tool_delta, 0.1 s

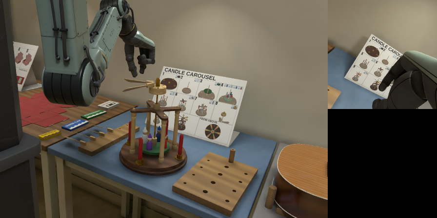R -79 217 1014, 5 99 13, 59 -14 80, 9, tips 19 36 149, 21 76 150, 8 53 89, -13 48 79. Base. Camera 527, 2 34 94, 100 -7 0

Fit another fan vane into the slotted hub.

R541503540502500502500t500500500i499500500m499500500r500500501 B500500500
